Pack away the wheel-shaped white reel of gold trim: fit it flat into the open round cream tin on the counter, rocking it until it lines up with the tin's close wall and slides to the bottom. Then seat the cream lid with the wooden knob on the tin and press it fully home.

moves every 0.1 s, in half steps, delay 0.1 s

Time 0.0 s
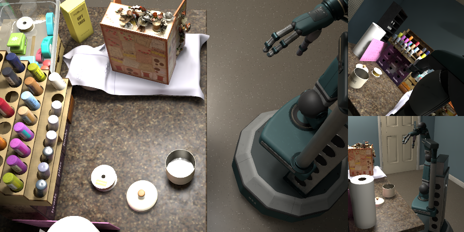C564 R570719402458588478418452469096t515488623i521606624m504606625e649768441

hold
R488506497497502497500
R467518490494506492500
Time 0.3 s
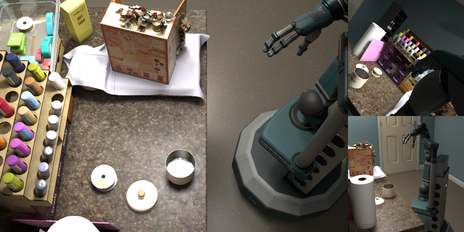C564 R570719401458588477417453470096t515488623i521606624m504606625e649768441

R444532481493508488500
R425542473490510487500
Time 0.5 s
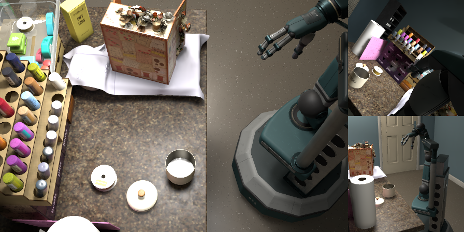C564 R566721400461589476415455472096t515488623i521606624m504606625e648767440

R416548471490510487500
R410550469491510489500
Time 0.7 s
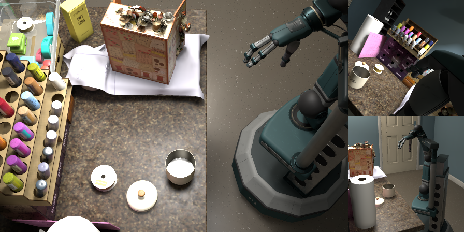C564 R557726397464590474412459478096t515488623i521606624m504606625e645767439

R409550469491510489500
R410550469491510489500
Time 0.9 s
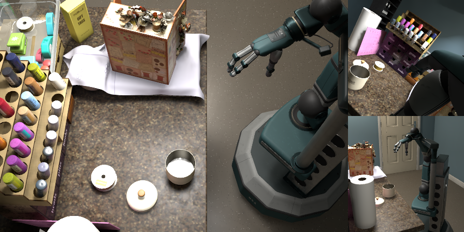C564 R545733392469591472408463483096t515488623i521606624m504606625e639766436

R410552469489510489500
R410552469489510489500
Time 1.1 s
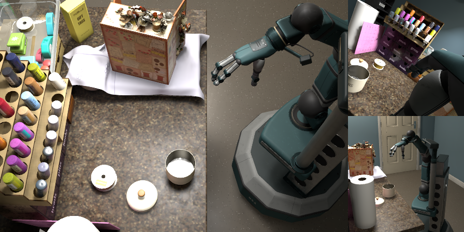C564 R535739388472591470406467488096t515488623i521606624m504606625e633766434

R411550471491510489500
R409550471491510489500
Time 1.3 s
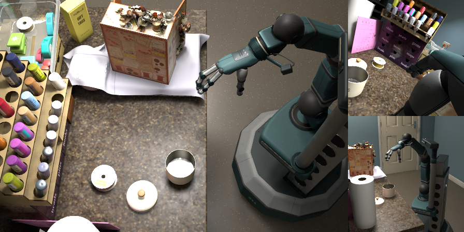C564 R525745385475591467404471493096t515488623i521606624m504606625e627766431

R409552469491510489500
R410552469491510489500
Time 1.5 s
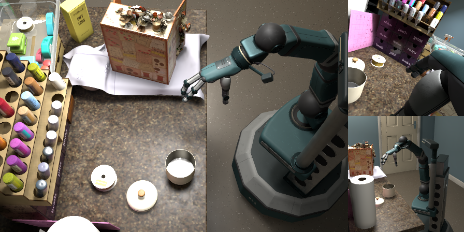C564 R515751381478591465403476498096t515488623i521606624m504606625e618767428

R410552469491510489500
R410550469492510491500
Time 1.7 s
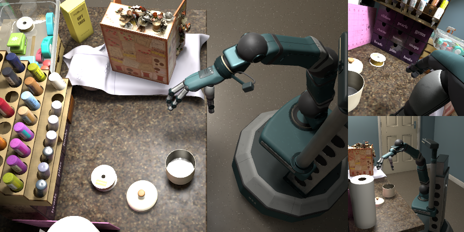C564 R505756378481591463402480502096t515488623i521606624m504606625e609770425

R418546472492510491500
R431540477492510491500
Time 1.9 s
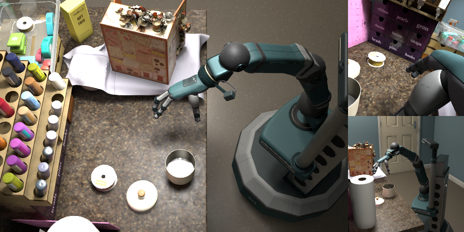C564 R496762374483591461401485506096t515488623i521606624m504606625e600774421

R449530483491510489500
R465520489491512489500
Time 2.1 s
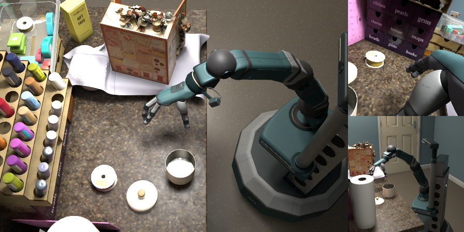C564 R491765373485590459401488510096t515488623i521606624m504606625e596776420

R481510495492508492500
hold
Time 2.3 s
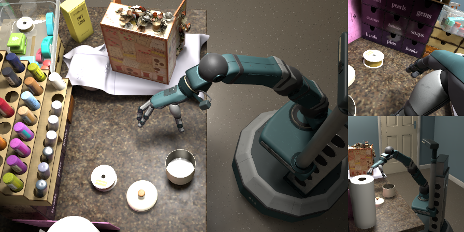C564 R488767371487589457401493515096t515488623i521606624m504606625e587782417

R500498500500500500500
hold
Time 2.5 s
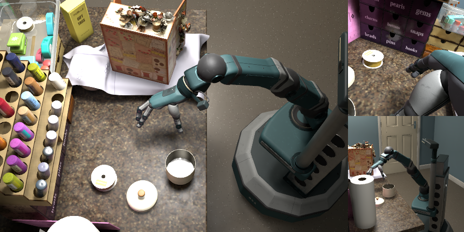C564 R488766371487589457401493515096t515488623i521606624m504606625e586782417

hold
hold
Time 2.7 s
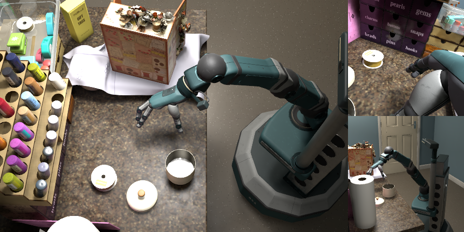C564 R488766371487589457401493515096t515488623i521606624m504606625e586782416

R500500500
Re508492503
Re513484505
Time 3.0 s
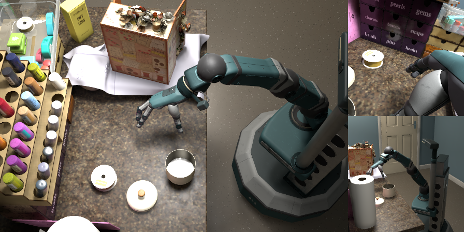C564 R488767371487589457401493515096t515488623i521606624m504606625e586782416

Re518478506
Re518476507
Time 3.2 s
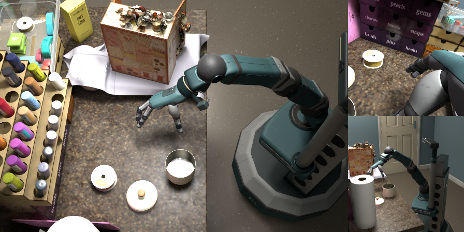C564 R488767371487589457401493515096t515488623i521606624m504606625e587781417

Re521472508
Re521470508
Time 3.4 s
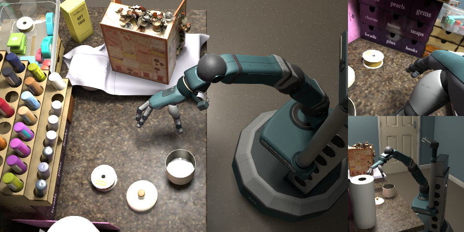C564 R488767371487589457401493514096t515488623i521606624m504606625e590777418

R500500500e523466508
Re523464508
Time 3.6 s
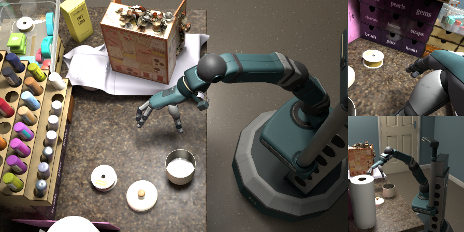C564 R488767371487589457401493514096t515488623i521606624m504606625e593773419

Re523464508
Re521462508
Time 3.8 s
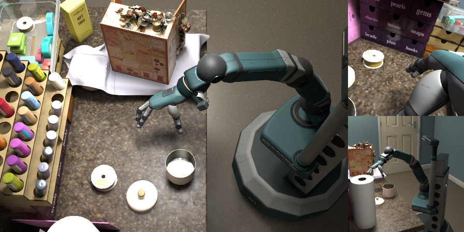C564 R488767371487589457401493514096t515488623i521606624m504606625e594771419

Re521460508
R501500502e521458508
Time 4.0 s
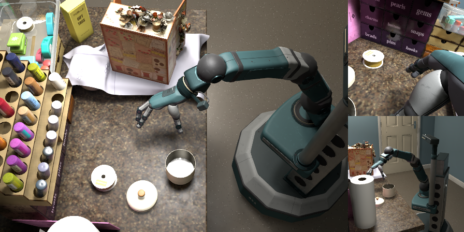C564 R488767371487589457401493514096t515488623i521606624m504606625e596767420

Re518458507
Re518456507
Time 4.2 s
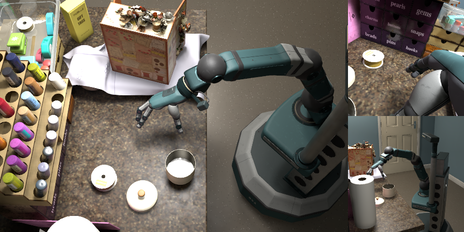C564 R488767371487589457401493514096t515488623i521606624m504606625e599760421

Re516456506
Re516454506
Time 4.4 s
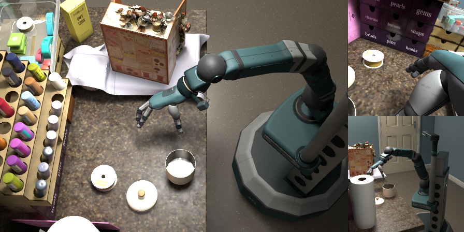C564 R488767371487589457401493514096t515488623i521606624m504606625e601755422

Re515454504
Re513454505
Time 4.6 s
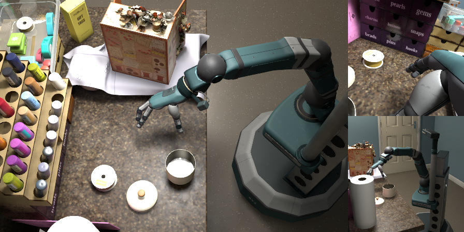C564 R488767371487589457401493514096t515488623i521606624m504606625e602752422

Re511454504
Re511454504
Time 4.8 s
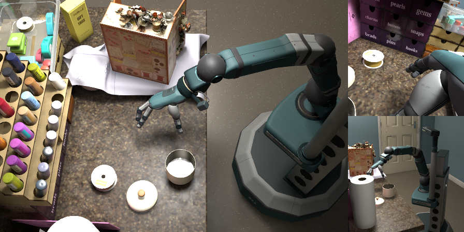C564 R488767371487589457401493514096t515488623i521606624m504606625e604745423

Re508456503
Re508458503
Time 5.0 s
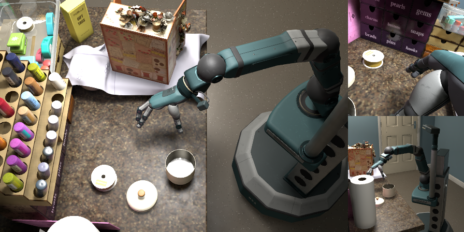C564 R488767371487589457401493514096t515488623i521606624m504606625e605742423

Re505458502
Re505458502
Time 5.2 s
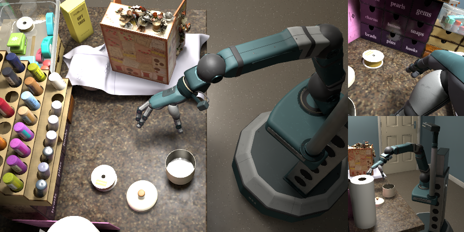C564 R488767371487589457401493514096t515488623i521606624m504606625e605737424

Re503458501
Re503458501
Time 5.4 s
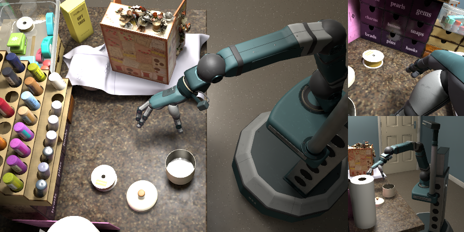C564 R488767371487589457401493514096t515488623i521606624m504606625e606730424

Re500458500
Re500458500
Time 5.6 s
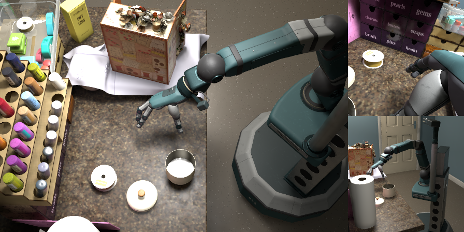C564 R488767371487589457401493514096t515488623i521606624m504606625e606726424

Re500460500
Re497460499
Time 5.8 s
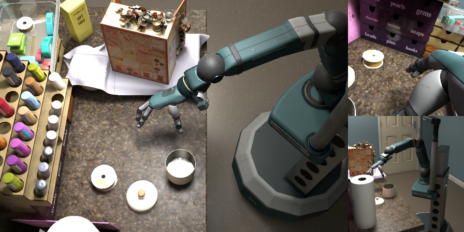C564 R488767371487589457401493514096t515488623i521606624m504606625e606723424

Re497460499
Re497460499
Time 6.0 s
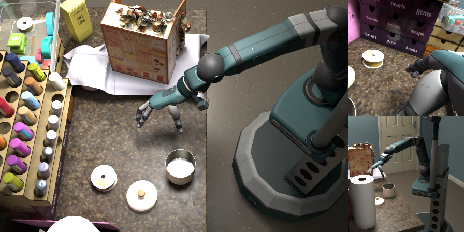C564 R488767371487589457401493514096t515488623i521606624m504606625e606717424

Re495462498
Re495462498
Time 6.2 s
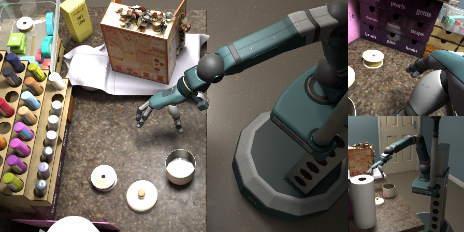C564 R488767371487589457401493514096t515488623i521606624m504606625e605713424

Re495462498
Re493462499
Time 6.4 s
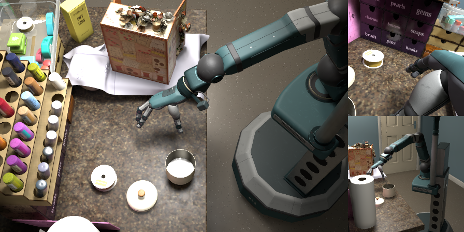C564 R488767371487589457401493514096t515488623i521606624m504606625e605708423

Re492462497
Re492462497
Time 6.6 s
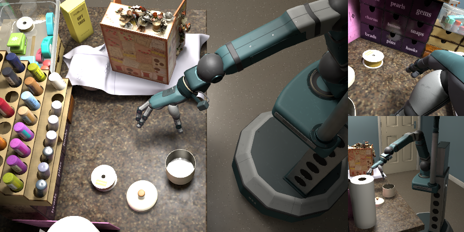C564 R488767371487589457401493514096t515488623i521606624m504606625e605706423

Re490464498
Re489464496
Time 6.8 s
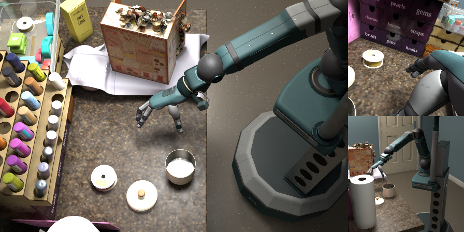C564 R488767371487589457401493514096t515488623i521606624m504606625e603700423

Re490468498
Re492472497
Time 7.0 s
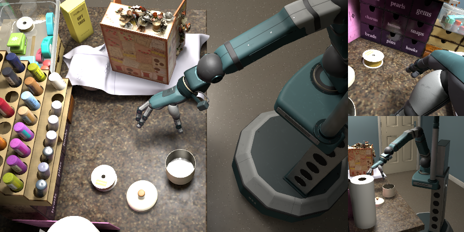C564 R488767371487589457401493514096t515488623i521606624m504606625e602696422

Re492476497
Re492480497
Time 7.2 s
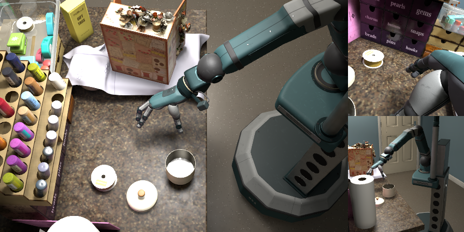C564 R488767371487589457401493514096t515488623i521606624m504606625e602695422

R500498500e495482498
Re495484498
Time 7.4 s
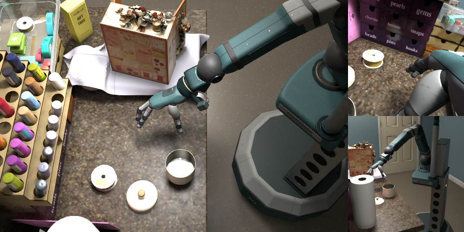C564 R488767371487589457401493514096t515488623i521606624m504606625e601693422

Re495486498
hold
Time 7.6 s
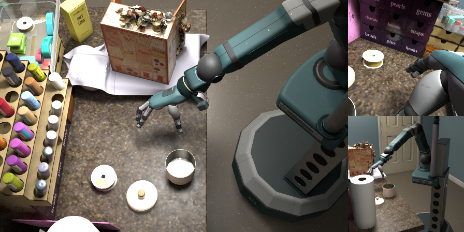C564 R488767371487589457401493514096t515488623i521606624m504606625e600691422

Re497490499
hold
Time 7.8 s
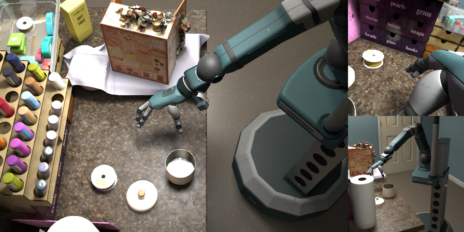C564 R488767371487589457401493514096t515488623i521606624m504606625e600690421

hold
Re498496501
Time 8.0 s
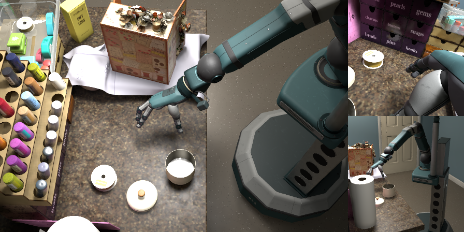C564 R488767371487589457401493514096t515488623i521606624m504606625e599689421

hold
hold
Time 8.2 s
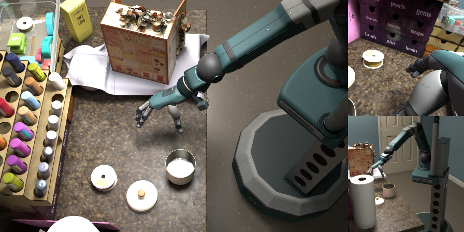C564 R488766371487589457401493515096t515488623i521606624m504606625e599688421

hold
hold
R481504486
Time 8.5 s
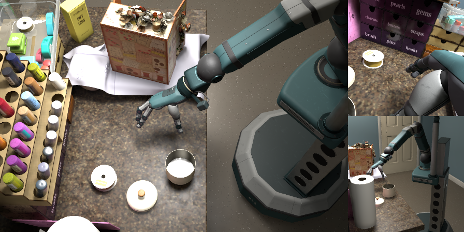C564 R488767371487589457401493515096t515488623i521606624m504606625e599688421

R460508472501498497500t500506502i500496501m500498500
R437516455501496497500t500502501i500498501m500497500
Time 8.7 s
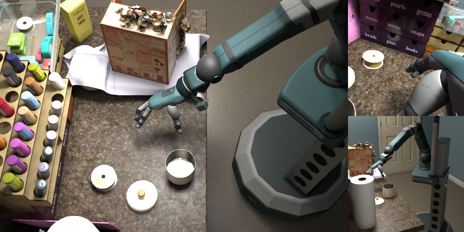C564 R486767370487589456401493514096t515488623i521606624m504606625e597689420

R424518443500496500500t500509503i500494502m500496501
R418520440500496500500t500499500i500501500m500499500
